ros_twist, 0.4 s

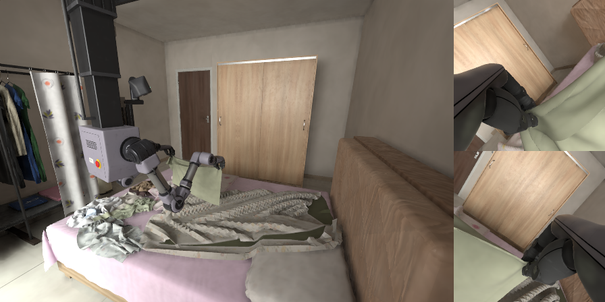R 581 -260 918, 47 9 -88, 86 17 48, 0, tips 11 41 124, 21 50 125, 5 52 126, -11 47 122, -28 48 109. L 580 245 918, 46 -14 -88, -84 26 -48, 0, tips 12 -39 125, 21 -51 126, 5 -54 128, -11 -47 122, -28 -48 109. Base. Camera -433 -1057 1380, 79 56 -25, 58 -81 1

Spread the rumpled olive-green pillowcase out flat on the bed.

right_twist: {linear: {x: 0.000, y: 0.000, z: 0.000}, angular: {x: 0.00, y: 0.00, z: 0.00}}
right_gripper: {position: 0.000}
right_thumb: {thumb_x: 0.000, thumb_y: 0.000, thumb_z: 0.000}
right_index: {index_x: 0.000, index_y: 0.000, index_z: 0.000}
right_middle: {middle_x: 0.000, middle_y: 0.000, middle_z: 0.000}
right_ring: {ring_x: 0.000, ring_y: 0.000, ring_z: 0.000}
right_little: {little_x: 0.000, little_y: 0.000, little_z: 0.000}
left_twist: {linear: {x: 0.000, y: 0.000, z: 0.000}, angular: {x: 0.00, y: 0.00, z: 0.00}}
left_gripper: {position: 0.001}
left_thumb: {thumb_x: 0.000, thumb_y: 0.000, thumb_z: 0.000}
left_index: {index_x: 0.000, index_y: 0.000, index_z: 0.000}
left_middle: {middle_x: 0.000, middle_y: 0.000, middle_z: 0.000}
left_ring: {ring_x: 0.000, ring_y: 0.000, ring_z: 0.000}
left_little: {little_x: 0.000, little_y: 0.000, little_z: 0.000}
cmd_vel: {linear: {x: 0.296, y: -0.101}, angular: {z: 0.031}}
